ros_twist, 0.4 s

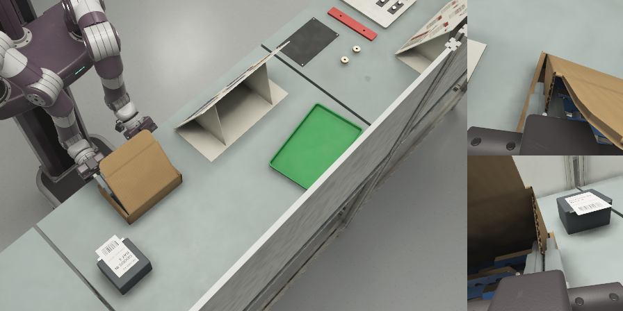R 474 -104 101, 98 -10 -17, -11 -99 -5, 6. L 481 86 105, 74 0 -67, 8 -99 8, 6. Base. Camera 1191 -382 1578, -31 38 -87, 73 69 4

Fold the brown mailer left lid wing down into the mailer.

right_twist: {linear: {x: 0.000, y: 0.000, z: 0.000}, angular: {x: 0.00, y: 0.00, z: 0.00}}
right_gripper: {position: 0.004}
left_twist: {linear: {x: 0.000, y: 0.000, z: 0.001}, angular: {x: -0.01, y: 0.00, z: 0.00}}
left_gripper: {position: 0.044}
cmd_vel: {linear: {x: 0.000, y: 0.000}, angular: {z: 0.000}}
